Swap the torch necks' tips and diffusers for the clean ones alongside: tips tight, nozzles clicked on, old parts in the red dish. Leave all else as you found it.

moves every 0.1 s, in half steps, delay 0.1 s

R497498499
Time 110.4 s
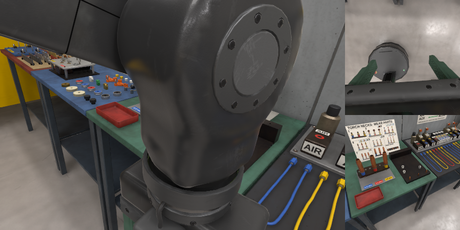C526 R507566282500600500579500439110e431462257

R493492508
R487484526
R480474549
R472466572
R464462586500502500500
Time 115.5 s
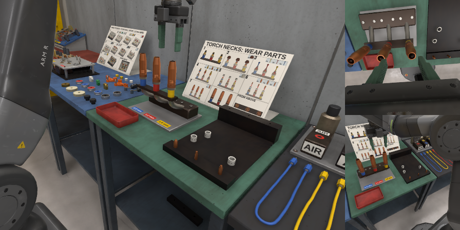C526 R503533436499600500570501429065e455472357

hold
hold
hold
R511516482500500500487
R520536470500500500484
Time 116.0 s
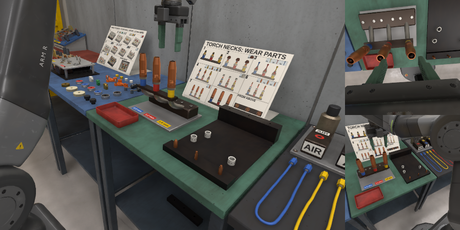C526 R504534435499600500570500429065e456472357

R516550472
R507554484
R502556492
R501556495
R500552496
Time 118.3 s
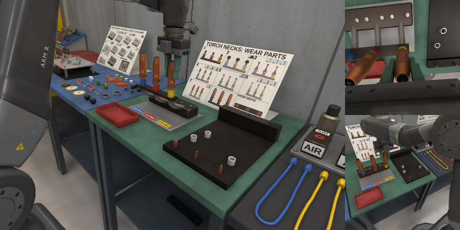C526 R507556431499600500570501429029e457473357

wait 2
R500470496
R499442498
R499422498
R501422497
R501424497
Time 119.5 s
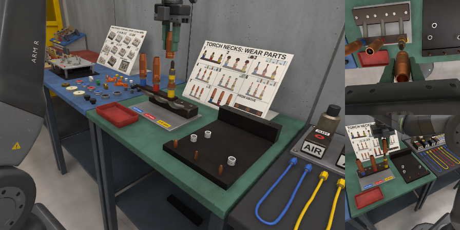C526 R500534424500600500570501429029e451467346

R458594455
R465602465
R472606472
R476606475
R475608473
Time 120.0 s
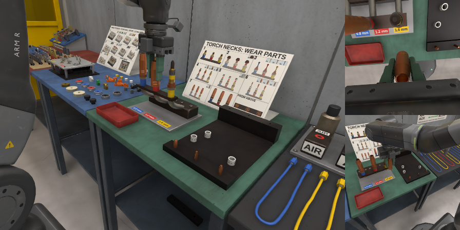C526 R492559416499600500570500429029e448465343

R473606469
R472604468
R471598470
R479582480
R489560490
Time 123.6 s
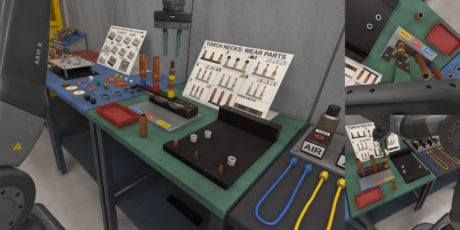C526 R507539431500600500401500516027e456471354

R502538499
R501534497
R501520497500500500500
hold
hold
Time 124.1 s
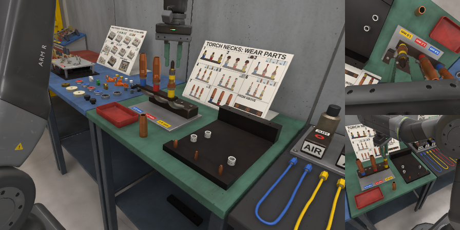C526 R507546431500600500402500519027e456472355

hold
R499498498500500500474
hold
hold
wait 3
R499498498500474500500
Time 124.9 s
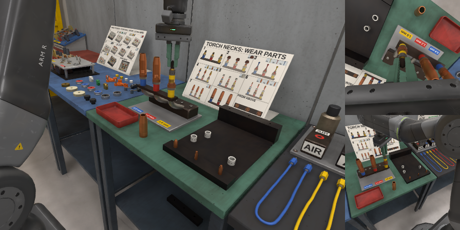C526 R507546431500600500402500519011e456472355

R499498498500426500500
R499498498500390500500
R498498497500380500500
R498498497501380502500
R498498497501380502500
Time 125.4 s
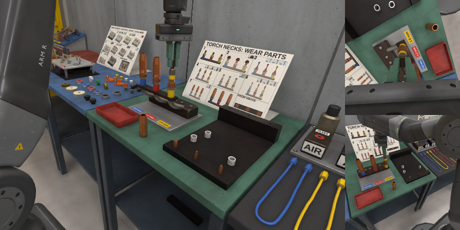C526 R507546431501600500418501442011e456472355

R496498498500378500500
R496498498500378500500
R496500498498378501500
R495500496498380501500
R497500495498380501500
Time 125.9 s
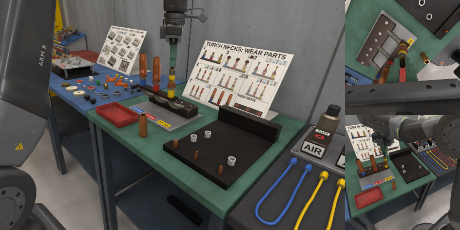C526 R507546431501600500517500401011e456472355

R497500495498378501500
R497500495498378501500
R497500495498380501500
R497500495498380501500
R497500495498378501500
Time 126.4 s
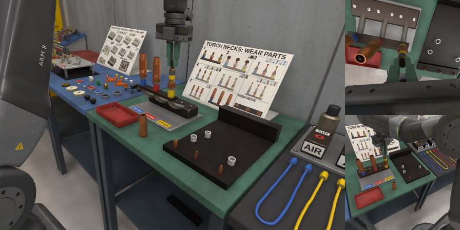C526 R507546432500600500596500472011e456472355

R498500492498378501500
R498500492500380500500
R498500492500380500500
R499500494497380499500
R499500494497378499500
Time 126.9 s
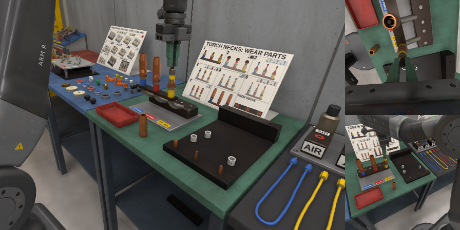C526 R507546431500600500567500575011e456472355

R499500494500378500500
R500500496500380500500
R501500495499380498500
R501500495500378500500
R501500497500378500500
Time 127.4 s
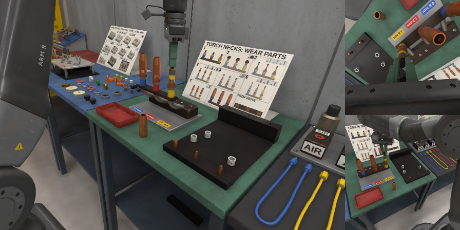C526 R507546431500600500451500587011e456472355

R501500497499406498515
R501500497500454500508
hold
hold
hold
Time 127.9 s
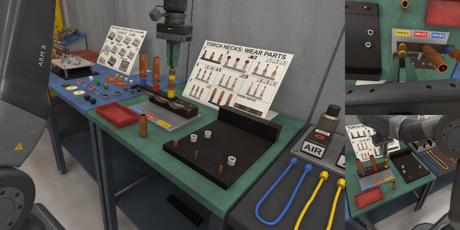C526 R507546431500600500419500559019e456472355

hold
R499498498500526500500
R499498498500574500500
R499498498500608500500
R498498497500620500500
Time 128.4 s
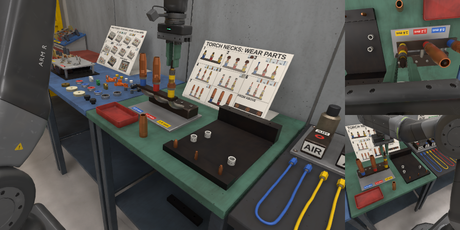C526 R507546431500600500455500589019e456472355

R498498497500622500500
R501498497499622498500
R501498497499620498500
R499500498500620500500
R499498498500622500500
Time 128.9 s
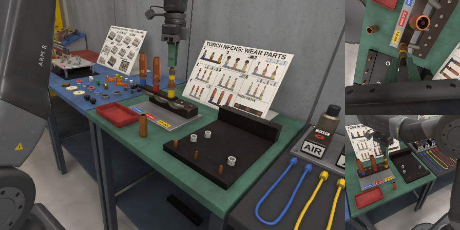C526 R507546431500600500561500580019e456472355

R499498498500622500500
R499498498500620500500
R499498498500620500500
R501498497500622500500
R501498497500622500500
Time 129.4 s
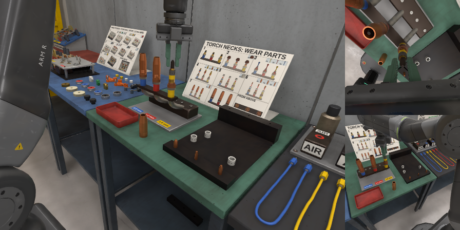C526 R507546431500600500600500491019e456472355

R498498497500620500500
R498500497502620499500
R499500498502620499500
R499498498500622500500
R499498498500622500500
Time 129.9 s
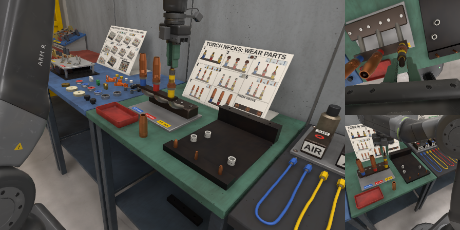C526 R507546431500600500535500406019e456472355

R499498498500620500500
R501498497500620500500
R501500497500622500500
R501500497502622499500
R499498498502620499500
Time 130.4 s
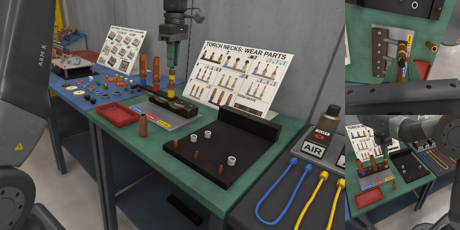C526 R507546431500600500430500428019e456472355

R498496497500620500500
R499498498500620500500
R499500498500594500481
R499498498500548500500
hold
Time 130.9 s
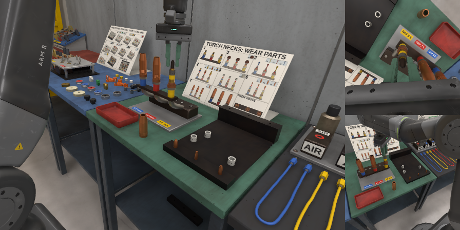C526 R507546431500600500401500517019e456472355

hold
hold
hold
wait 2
R499498498502450499500
R499498498502400499500
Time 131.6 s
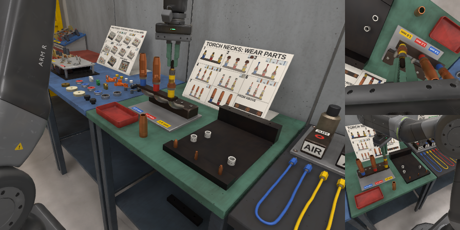C526 R507546431500600500400500505011e456472355

R499498498500380500500
R499498498500380500500
R499498498501380502500
R499498498501378502500
R497498499500378500500
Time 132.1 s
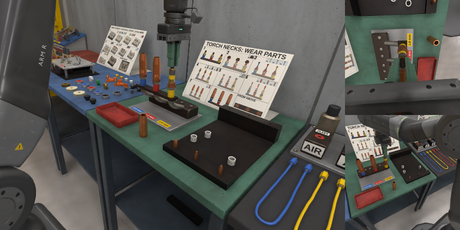C526 R508546431500600500462500408011e456472355

R496498498500380500500
R496498498500380500500
R498500497498378501500
R497500495498378501500
R497500495498380501500
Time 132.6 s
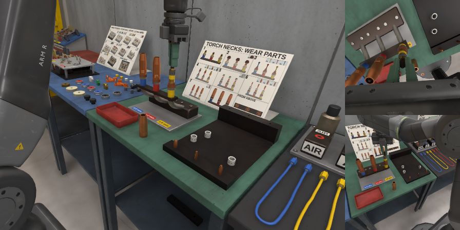C526 R507545432500600501567500425011e456472355

R497500495498380501500
R499500494498378501500
R499500494498378501500
R499500494498380501500
R499500494500380500500
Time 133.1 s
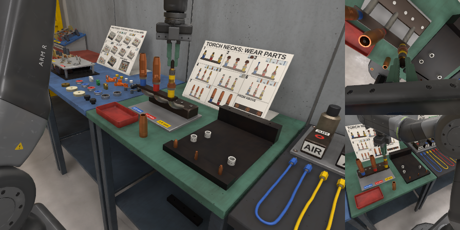C526 R507545432500600500596500528011e456472355

R499500494499380498500
R500500493499378498500
R501500495498378501500
R501500495497380499500
R501500495499380498500
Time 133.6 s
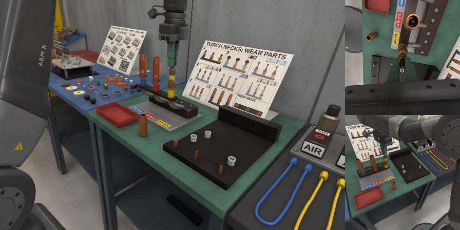C526 R507545431500600500528500596011e456472355

R502500496500380500500
R502500496500380500500
R502500496500378500500
R502500496502386499514
R501500497502428499508
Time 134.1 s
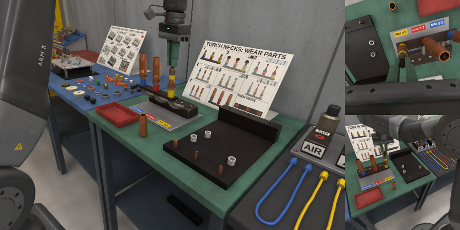C526 R507545431500600500427500568011e456472355

hold
hold
hold
R501498497500500500500
R501496497500508500500
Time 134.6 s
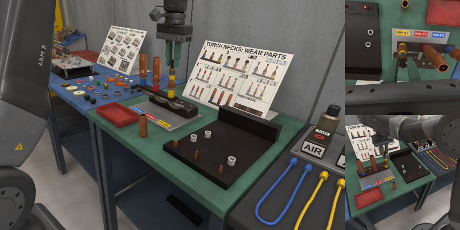C526 R507546431500600500419500559019e456472355

R499498498500550500500
R499498498500596500500
R499498498500616500500
R499498498500620500500
R499500498500622500500
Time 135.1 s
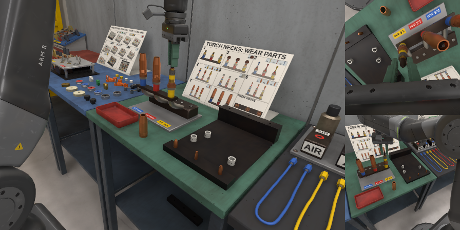C526 R507545431500600500487500599019e456472355

R498500497500622500500
R500498496500620500500
R501498497500620500500
R499498498500622500500
R499498498500622500500
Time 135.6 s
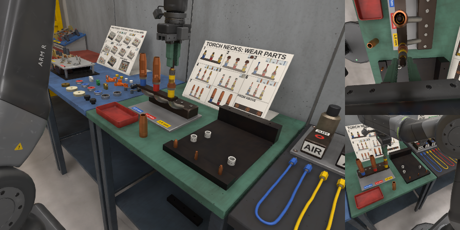C526 R507545431500600500584500555019e456472355

R498498497500620500500
R501498497500620500500
R499498498500620500500
R499500498500622500500
R499500498500622500500
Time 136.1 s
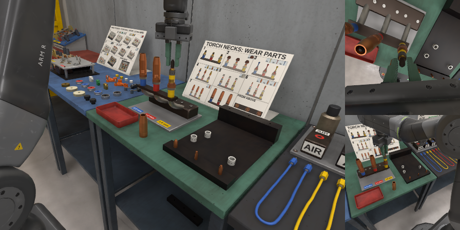C526 R507545431500600500579500439019e456472355

R499498498500620500500
R499498498500620500500
R499498498500622500500
R501498497500622500500
R501498497502620499500
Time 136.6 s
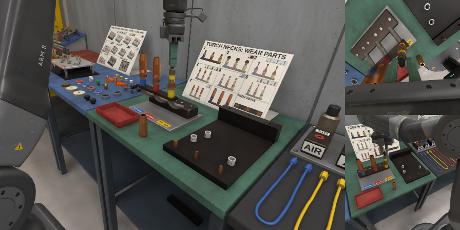C526 R507545431500600500479500402019e456472355

R501500497502620499500
R499498498502622499500
R499498498500622500500
R498498497500620500500
R501498497500620500500
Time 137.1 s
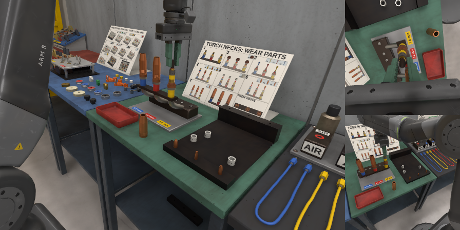C526 R507545431500600500406500465019e456472355

R501498497502612499481
R499498498502572499500
hold
R501498497500504500500
hold
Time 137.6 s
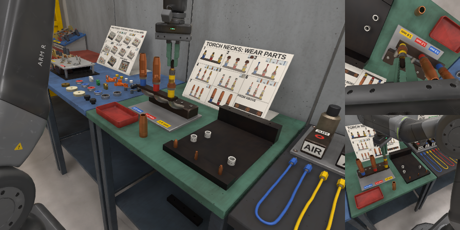C526 R507545431500600500402500519011e456472355

hold
R499498498500450500500
R499498498500400500500
R499498498500380500500
R499498498500380500500
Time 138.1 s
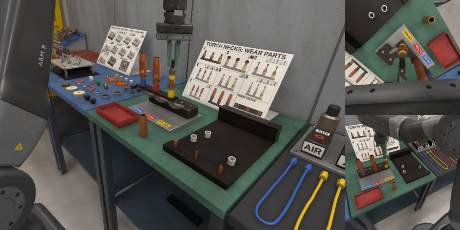C526 R507545431501600500408501462011e456472355

R498498497500378500500
R498498497500378500500
R498498497498380501500
R498498497498380501500
R497498495500378500500
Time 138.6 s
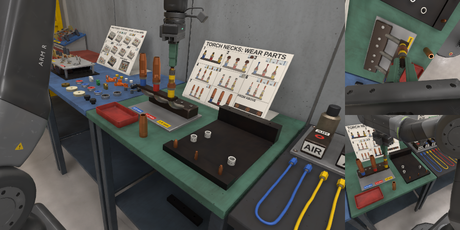C526 R507545431500600501505501400011e456472355

R497498495500378500500
R497498495498380501500
R497498495498380501500
R497498495498378501500
R497498495500378500500
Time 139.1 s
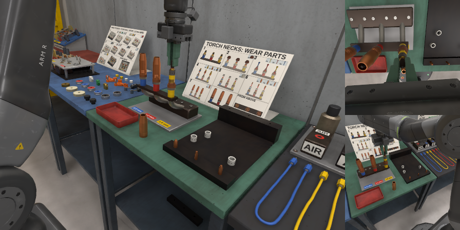C526 R507545432500600501592501462011e456472355

R499498494500380500500
R499498494497380499500
R499498494499378498500
R500498493500378500500
R500498493500380500500
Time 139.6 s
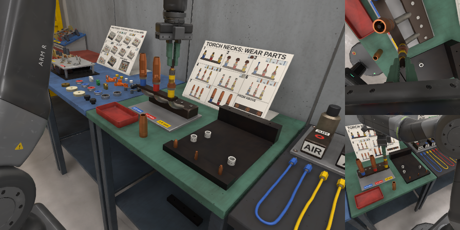C526 R507545431500600500581500558011e456472355

R500498493499380498500
R500498493499380498500
R501498495500380500500
R501498495500378500500
R501500495499378498500
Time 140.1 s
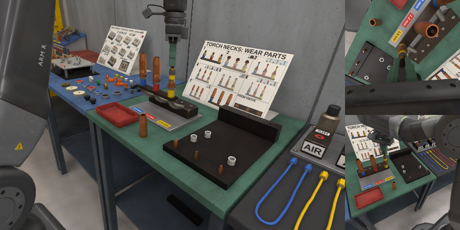C526 R507545431500600500483500599011e456472355

R501500495499380498500
R501500497500388500514
R501500497500428500508
hold
R501500497500496500500
